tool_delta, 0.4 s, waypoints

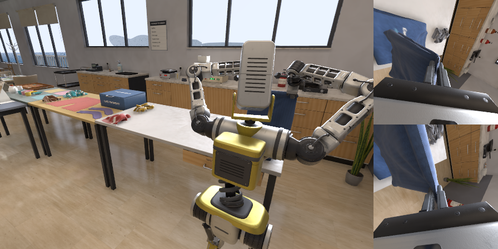R 578 232 1013, 39 71 59, 39 -71 59, 8. L 406 232 1126, 39 71 59, 39 -71 59, 8. Base. Camera 1448, 0 37 93, 100 -1 0

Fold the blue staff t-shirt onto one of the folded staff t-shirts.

R499500500500500500498 L499501500500500500499 B500500547
